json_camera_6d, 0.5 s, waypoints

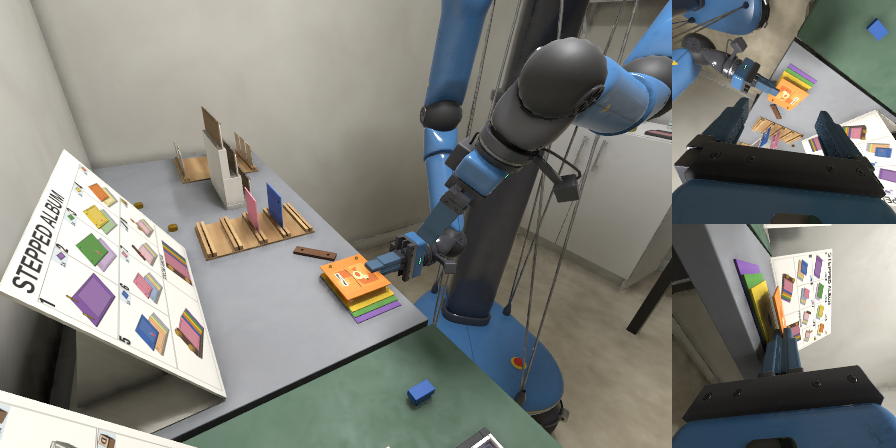R 76 93 700, -87 23 -43, 2 -87 -50, 2. L 164 -10 505, -29 62 73, -64 44 -63, 94. Base. Camera 458, 2 -87 -50
{"right": {"position": [0.076, 0.093, 0.700], "rotation": [0.489, 0.446, -0.750, 0.024, -0.866, -0.499], "gripper": 0.002}, "left": {"position": [0.164, -0.010, 0.505], "rotation": [0.708, 0.653, -0.270, -0.644, 0.439, -0.626], "gripper": 0.094}, "base": [0.000, 0.000, 0.000]}

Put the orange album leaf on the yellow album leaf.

{"right": {"position": [0.076, 0.094, 0.701], "rotation": [0.489, 0.445, -0.750, 0.023, -0.866, -0.499], "gripper": 0.012}, "left": {"position": [0.164, -0.010, 0.505], "rotation": [0.708, 0.653, -0.271, -0.644, 0.439, -0.626], "gripper": 0.094}, "base": [0.000, 0.000, 0.000]}
